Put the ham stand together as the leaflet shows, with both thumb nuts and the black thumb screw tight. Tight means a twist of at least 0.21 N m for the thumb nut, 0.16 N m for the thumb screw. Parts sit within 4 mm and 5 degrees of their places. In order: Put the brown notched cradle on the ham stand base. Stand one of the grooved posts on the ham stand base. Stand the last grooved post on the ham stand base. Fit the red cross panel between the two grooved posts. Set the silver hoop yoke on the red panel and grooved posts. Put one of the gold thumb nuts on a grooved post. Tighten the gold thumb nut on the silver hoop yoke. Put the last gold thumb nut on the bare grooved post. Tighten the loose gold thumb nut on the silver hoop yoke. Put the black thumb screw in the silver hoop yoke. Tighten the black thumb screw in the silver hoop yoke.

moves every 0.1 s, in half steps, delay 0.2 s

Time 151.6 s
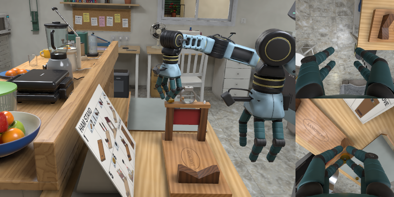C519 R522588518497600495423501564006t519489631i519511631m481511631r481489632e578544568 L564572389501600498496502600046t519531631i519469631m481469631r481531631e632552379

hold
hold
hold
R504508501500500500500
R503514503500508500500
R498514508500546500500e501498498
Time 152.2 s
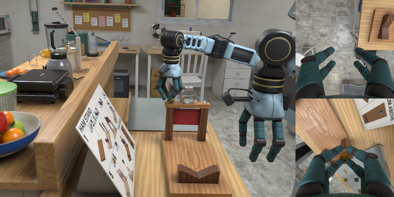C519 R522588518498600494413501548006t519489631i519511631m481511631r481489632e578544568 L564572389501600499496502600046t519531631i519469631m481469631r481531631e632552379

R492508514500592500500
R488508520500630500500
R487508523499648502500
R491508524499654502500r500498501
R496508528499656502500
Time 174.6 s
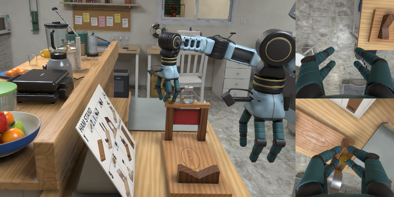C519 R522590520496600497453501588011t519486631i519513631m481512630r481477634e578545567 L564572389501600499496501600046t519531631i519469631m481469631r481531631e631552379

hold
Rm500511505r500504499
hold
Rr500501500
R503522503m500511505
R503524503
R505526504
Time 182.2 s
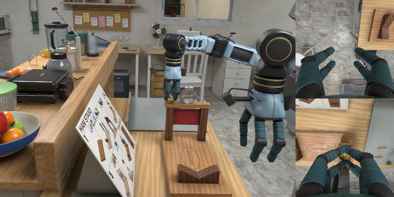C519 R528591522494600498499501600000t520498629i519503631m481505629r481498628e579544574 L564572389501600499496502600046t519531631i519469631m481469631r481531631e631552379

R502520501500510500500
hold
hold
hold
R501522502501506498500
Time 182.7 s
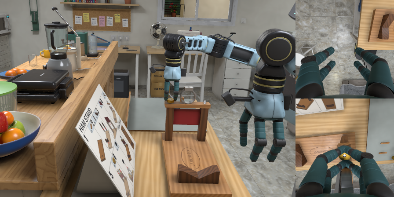C519 R528591521493600499510501600000t520498629i519503630m481505630r481499628e579544574 L564572389501600499496502600046t519531631i519469631m481469631r481531631e631552380

R501524502501510498500
R501526502501520498500
R501526502500528500500
R501526502500536500500
R501526502501538498500
R501526502501528498500r500525481
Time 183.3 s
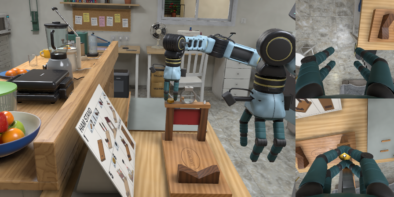C519 R528592521493600500517501598000t520497629i519502630m481506630r481500627e579544574 L564572389501600499496501600046t519531631i519469631m481469631r481531631e631552379

R501526502499518498500i500468475
hold
hold
hold
hold
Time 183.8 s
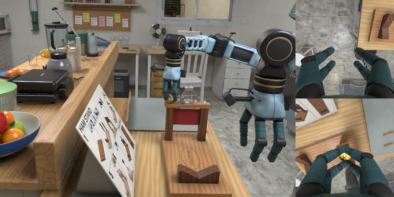C519 R528592521493600501533502594000t520497629i519502630m481506630r481501627e579544574 L564572389501600499496501600046t519531631i519469631m481469631r481531631e631552380

R501518502
R501510502
R501504502
R502498501
R503490503
R503482503
R503482503
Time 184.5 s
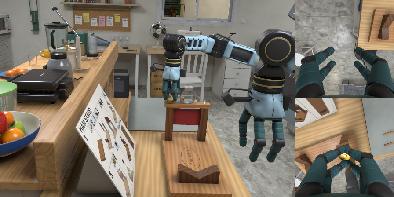C519 R528592521493600501533501594000t520497629i519502630m481506630r481501627e579544574 L564572389501600499496502600046t519531631i519469631m481469631r481531631e631552380

R503484503500502500500
hold
Ri500466473
hold
hold
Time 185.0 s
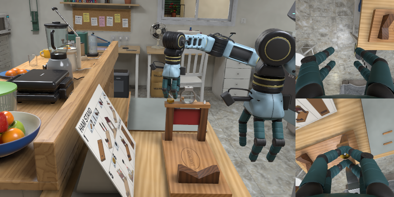C519 R528589521494600501534501594000t519498628i519504631m481506630r481501627e579543574 L564572389501600498496502600046t519531631i519469631m481469631r481531631e632552379

hold
hold
R504478501t499516491i500470478m500471480r500521485
R505452504t499500498i500490491m500490492r500503496
R508420509t500482502i500516499m500514500r500479503
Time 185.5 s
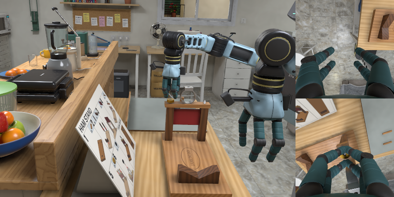C519 R528589521494600501534501594000t519498628i519504631m481506630r481501627e579543574 L563572389501600499496502600046t519531631i519469631m481469631r481531631e631552379

R517398521500498500500t500476503i500525500m500523501r500471504
R533390551500496500500e524450532
R553398586500494500500t500486501e534452572
R569422617500490500500e550456608
R580448637500490500500e563470628
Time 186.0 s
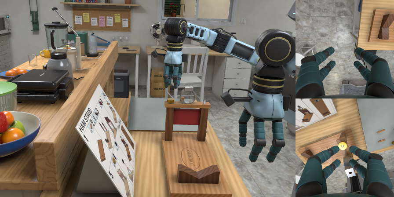C519 R530575523494600501533501594029t519477631i519522631m481523631r481478631e581537574 L563572389501600499496501600046t519531631i519469631m481469631r481531631e632552379

R587470647501488498500e573490637
R590484652501488498500e585500634
R591494657501488496500e594510629
R591502657501488496500e599524620
R587514654501486496500e599542611
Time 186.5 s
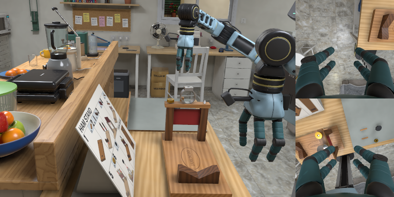C519 R544564549492600500527502596042t519471631i519529631m481529631r481471631e594531599 L564572389501600499496501600046t519531631i519469631m481469631r481531631e631552379

R585530649501486498500e599558599
R580552641501486496500e601570589
R577574632501486498500
R571598618501486496500
R562620603501486498500
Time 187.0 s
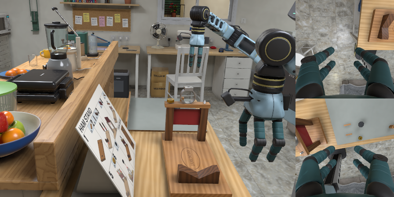C519 R560567579492600499518502598042t519471631i519529631m481529631r481471631e614539621 L564572389501600499496501600046t519531631i519469631m481469631r481531631e631552379

R549642583502488499500
R536654562502488499500
R528662547502490499500
R523662538501490498500
R518658530500492500500
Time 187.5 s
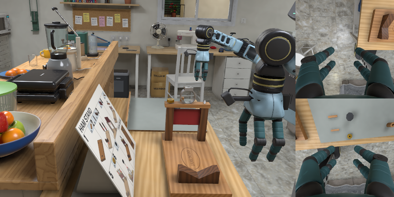C519 R570590598493600499509502600042t519471631i519529631m481529631r481471631e633556632 L564572389501600499496501600046t519531631i519469631m481469631r481531631e631552379

R514646523500492500500
R510618515
R508588509
R505552504
R504526501
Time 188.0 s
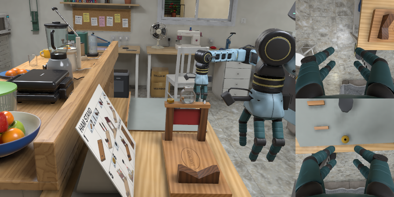C519 R573620604495600499504501600042t519471631i519529631m481529631r481471631e641563633 L564572389501600498496502600046t519531631i519469631m481469631r481531631e631552379

hold
hold
hold
R502500501
hold
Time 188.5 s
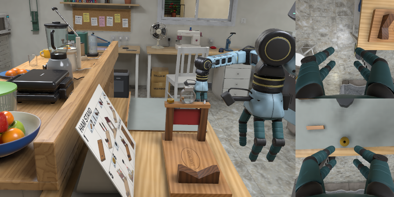C519 R574627605494600499503501600042t519471631i519529631m481529631r481471631e641563633 L564572389501600498496502600046t519531631i519469631m481469631r481531631e631552379

hold
hold
R501500498
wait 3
R500522500499500502500
R499544502
R499556502
R499554502
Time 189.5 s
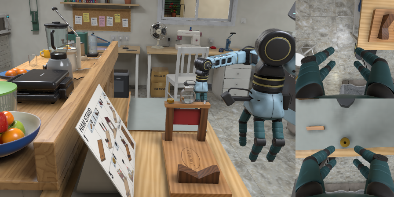C519 R573629605494600499503501600042t519471631i519529631m481529631r481471631e641563633 L564572389501600498496502600046t519531631i519469631m481469631r481531631e631552379

R502544501
R504534501
R504522501
hold
hold
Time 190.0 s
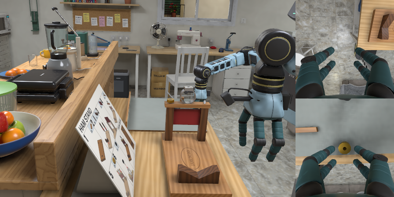C519 R573638605494600499503502600042t519471631i519529631m481529631r481471631e639564633 L564572389501600498496502600046t519531631i519469631m481469631r481531631e631552379

hold
hold
Rt500506500i500494500m500494500r500506500
Rt500503499i500496499m500496499r500504499
Rt500511497i500484496m500484496r500516496
Rt500505500i500495500m500495500r500505500
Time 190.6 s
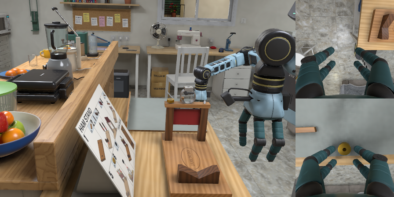C519 R573639605494600499503502600037t519473631i519527631m481527631r481473631e639564633 L564572389501600498496502600046t519531631i519469631m481469631r481531631e631552379

Ri500497501m500497501r500503501
Rt500499501i500500501m500501501r500499501
Rt500509497i500484495m500486495r500514495
Rt500518492i500471486m500472486r500528486
Rt500522490i500467482m500469483r500531483
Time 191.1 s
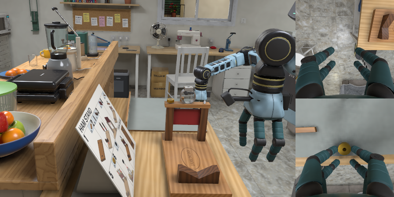C519 R573639605493600499503502600028t519478631i519521631m481520631r481480631e639564633 L564572389501600498496502600046t519531631i519469631m481469631r481531631e631552379

Rt500520491i500470484m500481489r500519489
R502498499t500520493i500470486m500485493r500515493
Rt500518494i500472487m500486494r500514494
Rt500517494m500487494r500513494
Rt500516494i500474488m500489494r500511494
Rt500514496i500477491m500491496r500509496
Rt500512496i500479492m500494497r500506497
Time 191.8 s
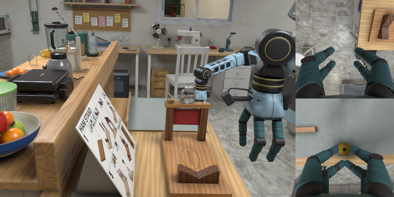C519 R573639605494600499503502600022t519480630i519519630m481506626r481494626e639564633 L564572389501600498496502600046t519531631i519469631m481469631r481531631e631552379

Rt500511497i500481493m500495498r500505498
Rt500510497i500483494m500497499r500503499
R502494501t500509497i500485494m500498499r500502499
R502488501t500508498i500486495m500499500r500501500
R502478499r500500499
R502468499t500507498i500487496m500500499
R504454499r500500499
R504446501m500500499r500500501
